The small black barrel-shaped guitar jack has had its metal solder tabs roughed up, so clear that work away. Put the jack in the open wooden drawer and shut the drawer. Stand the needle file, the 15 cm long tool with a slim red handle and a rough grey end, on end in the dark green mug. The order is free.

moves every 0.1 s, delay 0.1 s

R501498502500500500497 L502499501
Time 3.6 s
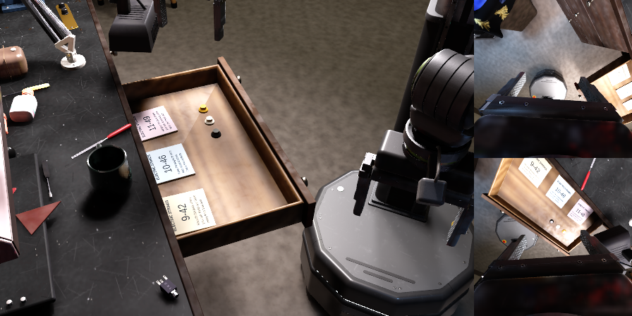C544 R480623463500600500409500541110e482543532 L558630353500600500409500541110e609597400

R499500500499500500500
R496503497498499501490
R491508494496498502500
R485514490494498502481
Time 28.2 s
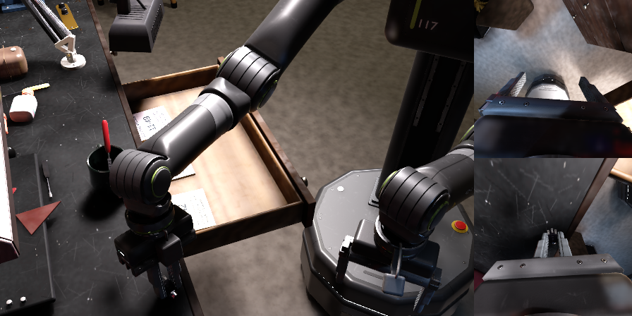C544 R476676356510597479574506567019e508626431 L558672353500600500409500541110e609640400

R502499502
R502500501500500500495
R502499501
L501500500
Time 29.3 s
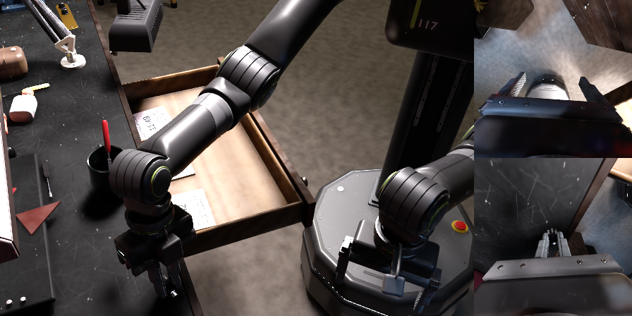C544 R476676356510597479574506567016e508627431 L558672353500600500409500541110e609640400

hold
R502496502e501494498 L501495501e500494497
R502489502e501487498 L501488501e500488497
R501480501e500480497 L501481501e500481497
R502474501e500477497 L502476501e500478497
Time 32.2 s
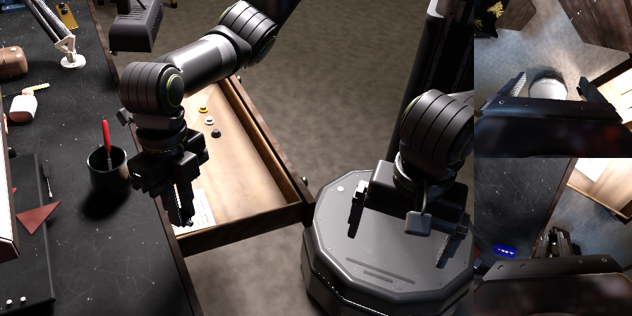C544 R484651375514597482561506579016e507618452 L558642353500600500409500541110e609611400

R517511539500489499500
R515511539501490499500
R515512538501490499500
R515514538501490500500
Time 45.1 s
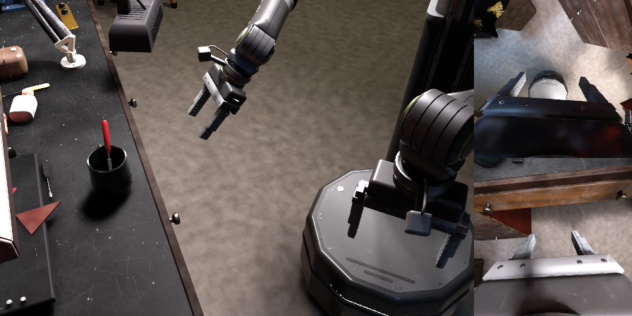C544 R482679462444580479464500593088e536630543 L558642353500600500409500541110e609610400

R503496501500500499500
hold
hold
hold
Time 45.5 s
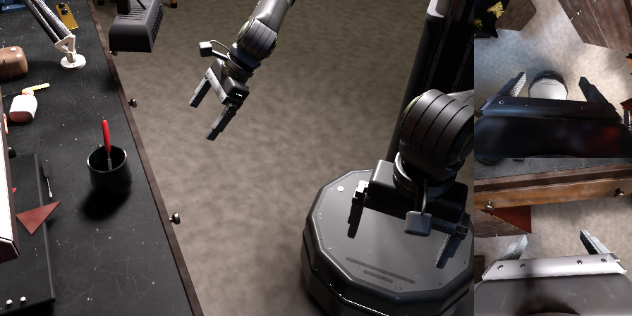C544 R483678462445581479464500593110e535629543 L558642353500600500409500541110e609610400

hold
hold
hold
hold
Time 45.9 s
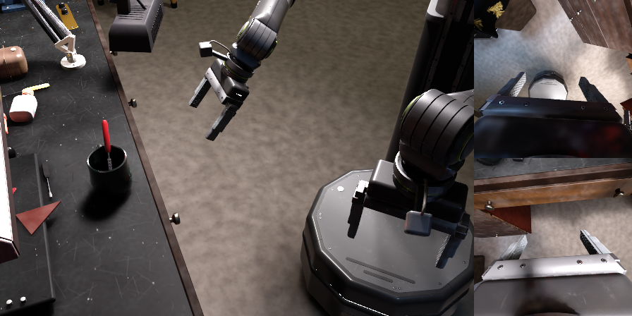C544 R482678462445581479464500593110e535629543 L558642353500600500409500541110e609610400

hold
hold
hold
hold
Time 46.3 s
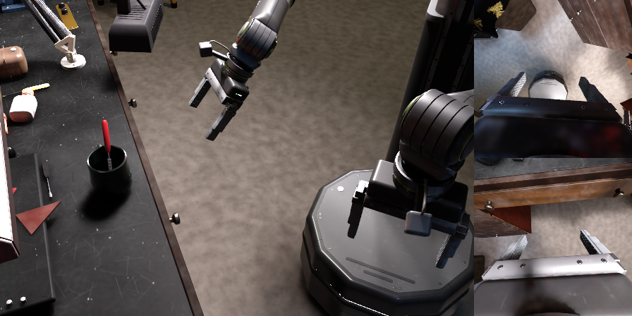C544 R482678462445581479464500593110e535629543 L558642353500600500409500541110e609610400

done
